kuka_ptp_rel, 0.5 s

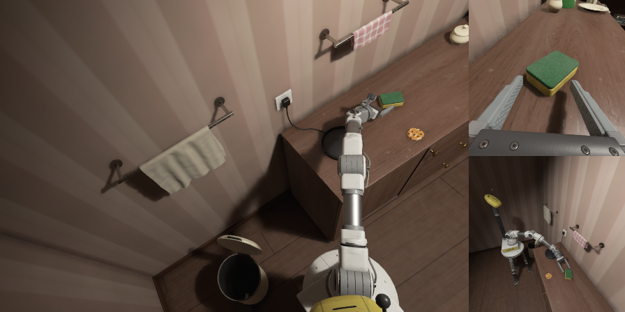R joints 38 71 -9 49 -82 31 -73, 552 -663 830, 16 -90 -41, -99 -17 0, 80. Torso joints 166. Camera -9 171 1973, 55 -8 -83, -48 -85 -23

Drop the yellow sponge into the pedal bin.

PTP_REL {A1 4.96, A2 8.48, A3 6.00, A4 -17.40, A5 6.31, A6 0.66, A7 -15.25}
